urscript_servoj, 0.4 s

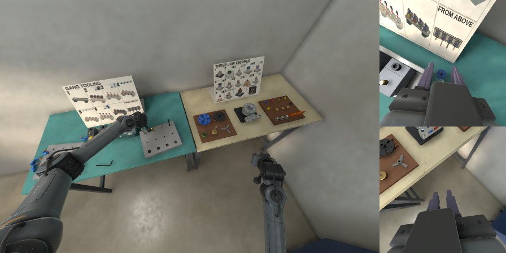R joints -3 12 -3 112 -2 -72 10, 531 -294 984, 61 -11 -79, -4 -99 11, 20. L joints 37 47 -50 75 -26 -63 112, 620 491 943, 46 53 -71, 75 -66 -1, 44. Torso joints 557. Base. Head 15 60. Camera 225 17 1674, 49 13 -86, 26 -97 0
servoj([-0.0496, 0.2035, -0.0542, 1.9526, -0.0298, -1.2507, 0.1660]) # right
rq_move(200) # right
servoj([0.6385, 0.8220, -0.8814, 1.3007, -0.4541, -1.0922, 1.9482]) # left
rq_move(135) # left
set_torso([0.557])
set_base([0.000, 0.000, 0.0000])
set_head([0.2603, 1.0387])

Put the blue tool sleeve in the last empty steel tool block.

servoj([0.6422, 0.7961, -0.9432, 1.2358, -0.3681, -1.0502, 1.9191]) # left
set_base([0.000, 0.000, 0.0001])
